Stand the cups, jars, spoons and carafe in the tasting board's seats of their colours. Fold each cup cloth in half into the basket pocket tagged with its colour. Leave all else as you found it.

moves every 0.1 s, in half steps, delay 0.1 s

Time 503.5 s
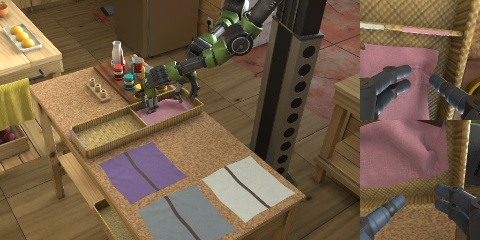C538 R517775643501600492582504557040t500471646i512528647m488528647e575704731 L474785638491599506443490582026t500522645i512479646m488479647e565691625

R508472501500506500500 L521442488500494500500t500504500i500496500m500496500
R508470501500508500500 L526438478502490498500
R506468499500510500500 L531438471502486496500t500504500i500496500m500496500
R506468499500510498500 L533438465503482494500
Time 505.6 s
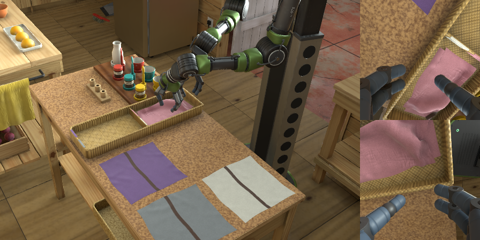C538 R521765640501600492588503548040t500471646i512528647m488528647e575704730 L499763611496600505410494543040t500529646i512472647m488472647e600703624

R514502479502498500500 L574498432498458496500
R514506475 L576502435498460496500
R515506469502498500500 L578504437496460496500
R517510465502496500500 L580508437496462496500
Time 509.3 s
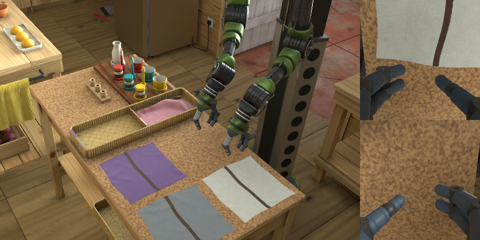C538 R538777598501600499582500557042t500470646i512529647m488528647e571697690 L565777559500600499418500443042t500530646i512471647m488471647e629702638

B493555500
B493558500
B493558500
B493556500
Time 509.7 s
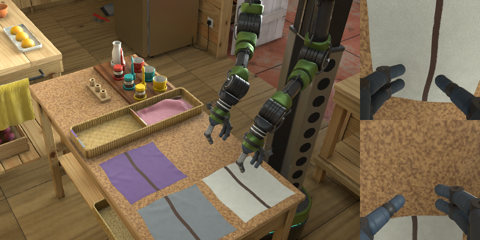C538 R549777575500600500582500557042t500470646i512529647m488528647e581697669 L576777536500600500418500443042t500530646i512471647m488471647e639702617

B494551500
B495545500
R499498506 B495536500
B496526500
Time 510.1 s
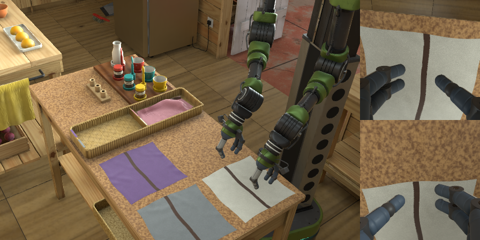C538 R559777556500600500582500557042t500470646i512529647m488528647e591697649 L586777517500600500418500443042t500530646i512471647m488471647e649702597

B498515500
hold
hold
hold
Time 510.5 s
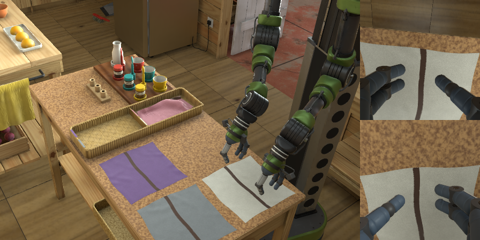C538 R561777551500600500582500557042t500470646i512529647m488528647e595697643 L588777512500600500418500443042t500530646i512471647m488471647e653702590

hold
hold
hold
hold
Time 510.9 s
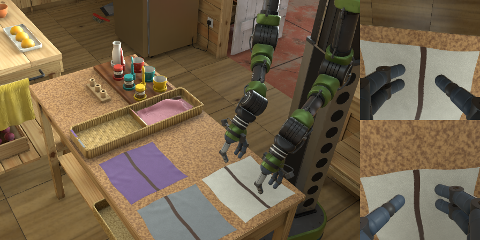C538 R561777552500600500582500557042t500470646i512529647m488528647e595697642 L588777512500600500418500443042t500530646i512471647m488471647e652702590

hold
hold
R500508504 L500508504
R502520500 L502520502
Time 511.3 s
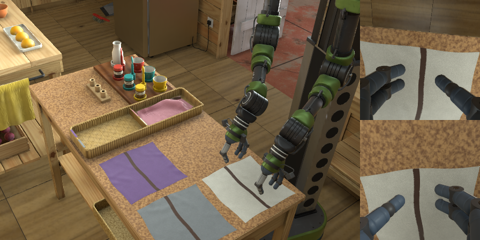C538 R561777552500600500582500557042t500470646i512529647m488528647e595697642 L588777512500600500418500443042t500530646i512471647m488471647e653702590

R502532500 L502534500500500498500
R502540500502500498500 L502540498
R502544502 L504544500502500498500
R502544502 L504544502
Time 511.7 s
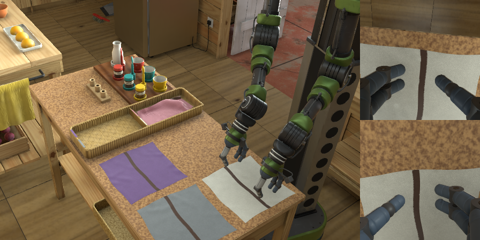C538 R561783551501600501582499557042t500470646i512529647m488528647e594696640 L588783512501600500418501443042t500530646i512471647m488471647e652702589

R502542502 L504540504
R502538502 L502536504
R502530502 L502530502
R502524502 L502526502
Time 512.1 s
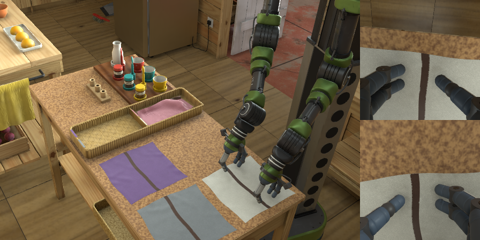C538 R561789551501600501582498557042t500470646i512529647m488528647e593694636 L588789512501600501418501443042t500530646i512471647m488471647e650703587

R502520502 L502520502
R502516502 L502516502
R500512500 L500512502
R500510502 L500510502
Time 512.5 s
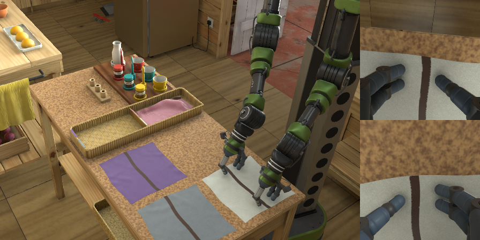C538 R561793551501600501582499557041t500471645i512529647m488528647e593692633 L588793512501600501418501443041t500530645i512471647m488471647e649703586

R502510502 L502510502500500498500
hold
hold
hold
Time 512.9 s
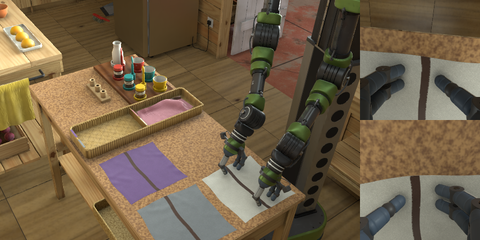C538 R561793551501600500582499557041t500471645i512529646m488529646e592691632 L588793512501600500418501443041t500529645i512471647m488471647e649703586

Rt500501501i500497500m500498500 Lt500498501i500503500m500503500
Rt500507499i500494499m500494499 Lt500493499i500506499m500506499
Rt500515496i500488497m500488497 Lt500485496i500512497m500513497
Rt500521493i500484496m500483496 Lt500479493i500516496m500517496
Ri500486496m500485496 Li500513496m500514496
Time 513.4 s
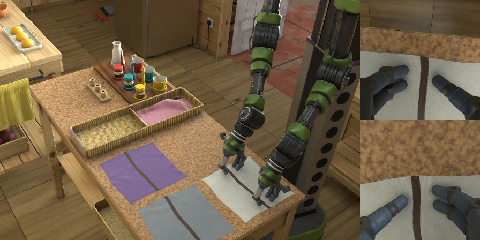C538 R561793551501600500582499557027t500478643i512522645m488523645e592692632 L588793512501600500418501443027t500522643i512478645m488478645e649703585

Rt500511497i500490498m500488498 Lt500489497i500509498m500511498
Rt500486506i500510504m500507504 Lt500499501i500503500m500505500
Ri500514505m500513505 Lt500504504i500499502m500501502
Rt500488505i500512505m500512505 Lm500499502
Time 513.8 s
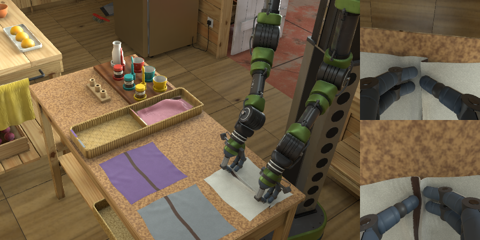C538 R561793551501600501582499557012t500486642i512515644m488515644e592692631 L589794512502600501418502443004t500509640i512488643m488487643e649703585

Rt500492503i500509503m500510504 Lt500506503i500496502m500498502
Rt500493503i500507503m500509504 Lt500509503i500494502m500495502
Rt500493502m500509503 Lt500512504i500492503m500493503
Rt500493502 L500504502t500512504i500492503m500492503
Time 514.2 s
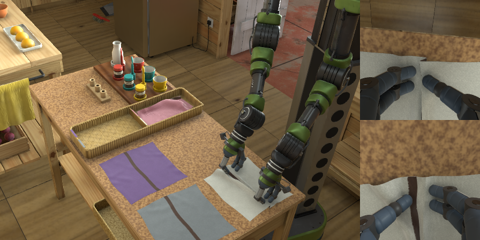C538 R561793550501600500582499557023t500480645i512521647m488520647e592691631 L589793512502600501418502443010t500513642i512486644m488485644e649703585

Rt500493502i500506502m500509502 Lt500512504i500491503m500492503
Rt500493502 Lt500512503i500491502m500492502
Lt500512503i500492502m500492502
Rt500497501i500502501m500503501 Lt500505502i500497501m500497501
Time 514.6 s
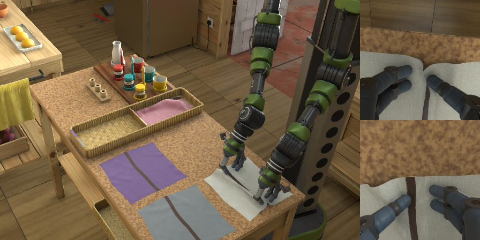C538 R561793550501600500582499557026t500479645i512521647m488522647e592691631 L588793512501600500418501443021t500519644i512480646m488481646e649703585

Rt500505499i500496499m500495499 Lt500498500i500503500m500503500
Rt500510496i500491497m500490497 Lt500491498i500508498m500508498
Rt500514495i500489496m500488496 Lt500486495i500512496m500512496
Lt500488496i500510497m500510497
Rt500505499i500495499m500492499 Lt500495499i500505499m500505499
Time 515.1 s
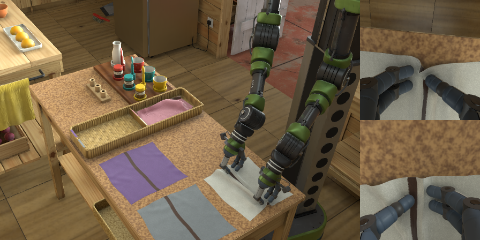C538 R561793551501600501582499557013t500486642i512516645m488518645e592692632 L588793512501600500418501443011t500513643i512485645m488485645e649703585

Rt500489504i500508503m500504503 Lt500502502i500500501m500501501
Ri500510504m500507504 Lt500503503i500499502m500499502
Ri500511504 Lt500504503i500498502m500498502
Rt500493502i500510503m500507503
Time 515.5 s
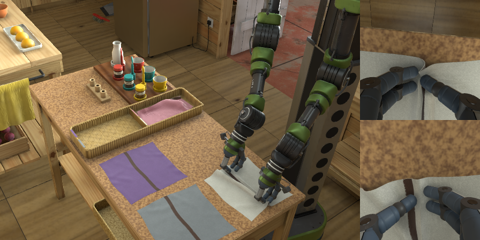C538 R561793551501600501582498557013t500485643i512515645m488516645e592691632 L589793512502600501418502443003t500509642i512489644m488489644e649703585

Rt500494503m500507503
Ri500510503 Lt500504502
R501504506t500493503m500507503
R501496506m500508502 L502504502t500505502
R501488506t500492502i500509502m500508502 Lt500504502i500497501m500497501
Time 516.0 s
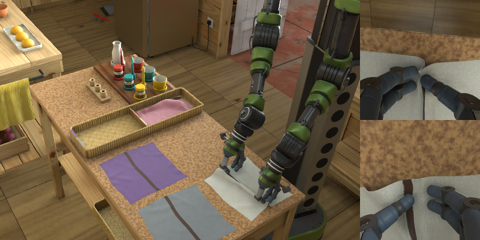C538 R561793551501600500582499557017t500483645i512518646m488517647e592691632 L588793512501600501418502443003t500509643i512489645m488489645e649703585

R500480504t500492502i500507502 Lt500497499i500503499m500503499
R500476502t500492500i500505500m500505500 L502502502t500490495i500509497m500509497
R498476500t500498499i500499499m500500499 L502498504t500485492i500513495m500513495
R498480500t500496498i500502498m500503498
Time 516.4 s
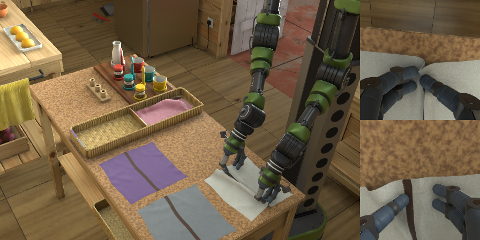C538 R561791551501600501582499557034t500474647i512527649m488525648e593693634 L588793512502600501418502443000t500507642i512490644m488490644e649703586

R498482500t500492499i500507499m500508499 Lt500489495i500510496m500509496
R496486500t500495499i500505499m500506499 L502496502
R496488500t500489500i500512500m500512500
R496488500t500495500i500505500m500506500 Lm500509496
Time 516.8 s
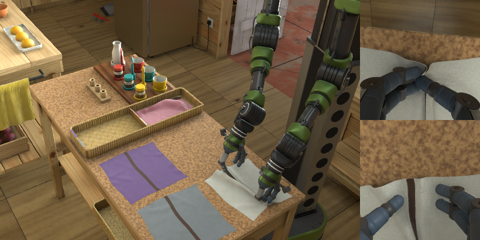C538 R560788551501600501582499557046t500468645i512531647m488530647e593694636 L589793512502600501418502443000t500503640i512493644m488494643e649703586

R496488498t500488500i500512500m500513500 Lt500490495
Rt500485500i500515500m500516500 Li500511495
Rt500486500
Lm500510496
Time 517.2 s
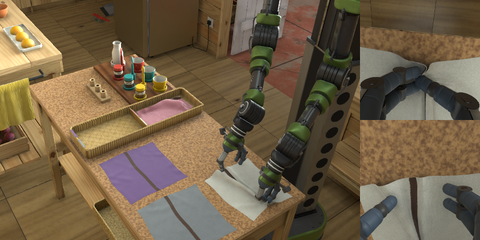C538 R560786550501600501582498557070t500456646i512543647m488543647e593694636 L589793512502600501418502443000t500502641i512492644m488494644e649703586

Ri500504499
hold
hold
R500502500t500505500i500495500m500496500
R500506498500500498500t500509500i500491500m500492500
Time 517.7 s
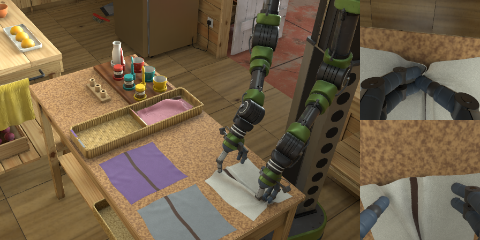C538 R560786550501600501582498557087t500447645i512551646m488551647e593694636 L589793512502600501418502443000t500502641i512493644m488494644e649703586

R498510496t500512500i500488500m500489500
R499512494502500496500t500512500i500488500m500489500
R501514494t500512500i500488500m500488500
R501514494t500512500i500488500m500488500
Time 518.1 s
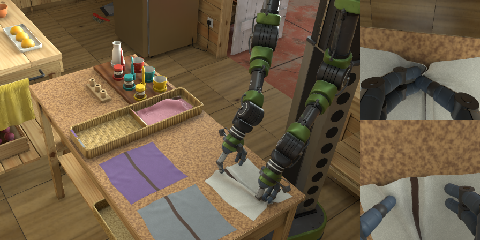C538 R559787549502600501582497557065t500459646i512540646m488541647e592692633 L589793512502600501418502443000t500502641i512493644m488494644e649703586

R502516496t500507500i500490500m500488500
R502514498t500506499i500496499m500496499
R502516502t500503500i500497500m500497500
R500516502t500505499i500497499m500497499
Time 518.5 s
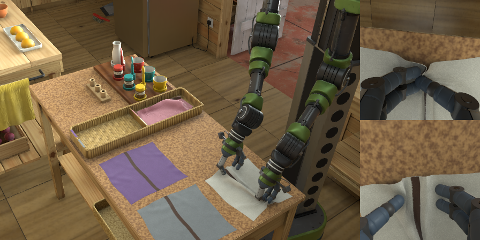C538 R559790548503600502582496557042t500470645i512529646m488529647e591690629 L589793512502600501418502443000t500502641i512493644m488494644e649703586

R500516502t500510498i500492499m500491499
R502516502t500503500i500498500m500498500
R500512502t500508498i500494499m500493499
R502510504t500495502i500502501m500502501
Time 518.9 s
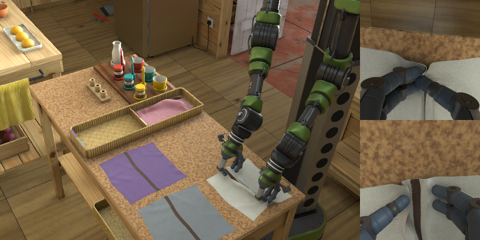C538 R559793548503600502582496557029t500477644i512524646m488524646e590688626 L589793512502600501418502443000t500502641i512493644m488494644e649703586

Rt500493502
Rt500495502i500502501m500501500
R503510506t500495503i500500501m500501501
Rt500498503i500497501m500498501
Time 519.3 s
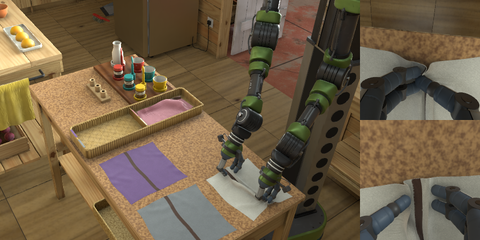C538 R559793548502600502582497557028t500478644i512524646m488523646e590687625 L589793512502600501418502443000t500502641i512493644m488494644e649703586

Rt500503500i500495499m500495499
Rt500512496i500488496m500488496
Rt500516494i500485495m500484495
Rt500516494
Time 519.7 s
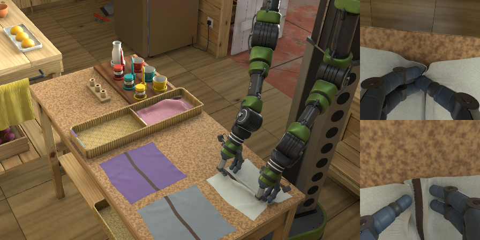C538 R559793547502600501582498557021t500481644i512519645m488519645e590687625 L589793512502600501418502443000t500502641i512493644m488495644e649703586

Rt500512496i500491498m500490498
Rt500504500i500496500m500494500
Rt500498502i500500501m500498501
Rt500497503i500502502m500500502
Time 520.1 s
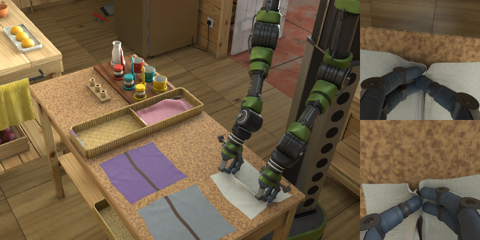C538 R559794548503600502582496557000t500495639i512509643m488510643e590687624 L589793512502600501418502443000t500502641i512493644m488495644e649703586

Rt500495503i500503502m500501502
Rt500495503i500504502m500502502
Rt500495503i500504502m500502502
Rt500494503
Ri500504502m500502502
